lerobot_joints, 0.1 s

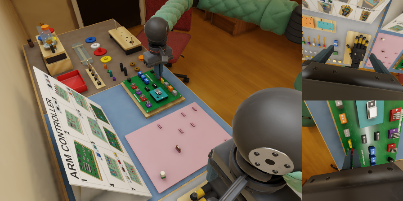R joints 88 75 -81 118 93 -96 -49, 638 -440 42, -1 0 -100, 100 5 -1, 4. L joints 104 37 -83 92 -78 104 -122, 806 147 232, 0 0 -100, 0 -100 0, 110. Torso joints 454. Camera 975 213 628, -29 -65 -71, -89 46 -6
{"right_j1.pos": 88.5, "right_j2.pos": 74.8, "right_j3.pos": -81.4, "right_j4.pos": 118.4, "right_j5.pos": 93.0, "right_j6.pos": -96.3, "right_j7.pos": -48.9, "right_grip.pos": 4, "left_j1.pos": 104.4, "left_j2.pos": 36.8, "left_j3.pos": -83.5, "left_j4.pos": 92.4, "left_j5.pos": -77.8, "left_j6.pos": 104.3, "left_j7.pos": -122.2, "left_grip.pos": 100, "t1.pos": 453.5}

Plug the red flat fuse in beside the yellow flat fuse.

{"right_j1.pos": 88.3, "right_j2.pos": 74.9, "right_j3.pos": -81.6, "right_j4.pos": 118.5, "right_j5.pos": 92.6, "right_j6.pos": -95.8, "right_j7.pos": -48.8, "right_grip.pos": 0, "left_j1.pos": 104.5, "left_j2.pos": 36.8, "left_j3.pos": -83.4, "left_j4.pos": 92.5, "left_j5.pos": -77.8, "left_j6.pos": 104.3, "left_j7.pos": -122.2, "left_grip.pos": 100, "t1.pos": 453.2}
